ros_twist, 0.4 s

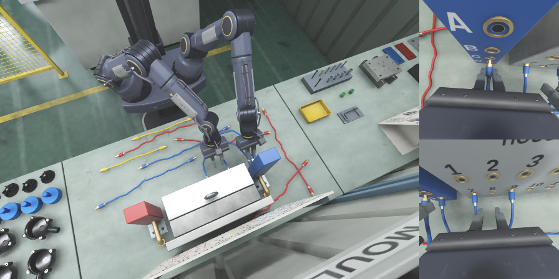R 596 94 108, 50 0 -87, 0 -100 0, 26. L 620 245 107, 50 0 -87, 0 -100 0, 15. Base. Camera 821 -53 1019, -35 16 -92, 39 92 1

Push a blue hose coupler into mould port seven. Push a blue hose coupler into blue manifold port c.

right_twist: {linear: {x: -0.002, y: 0.000, z: 0.001}, angular: {x: 0.00, y: 0.00, z: 0.00}}
right_gripper: {position: 0.026}
left_twist: {linear: {x: 0.047, y: -0.002, z: 0.002}, angular: {x: 0.00, y: 0.00, z: 0.00}}
left_gripper: {position: 0.000}
cmd_vel: {linear: {x: 0.000, y: 0.000}, angular: {z: 0.000}}
